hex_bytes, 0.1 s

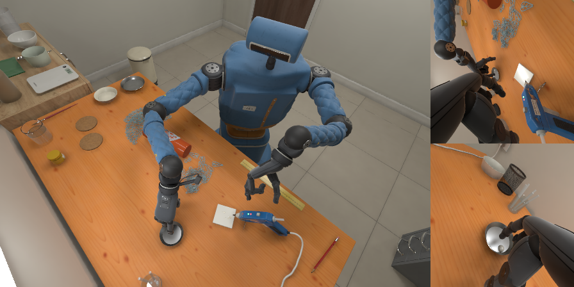R -118 758 215, 0 100 3, -23 3 -97, 53, tips 17 0 123, 28 93 125, 6 44 75, -13 40 67. L 176 618 240, 7 67 -74, 94 -29 -17, 46, tips 17 -4 123, 27 -88 125, 6 -44 74, -13 -40 66. Camera 789, 4 81 59, 100 -5 0

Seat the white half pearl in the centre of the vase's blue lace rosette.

7BD7B77EA80080080073680080080080080080080080080080080080080080080080080080084D800800800800800800800800800800800800
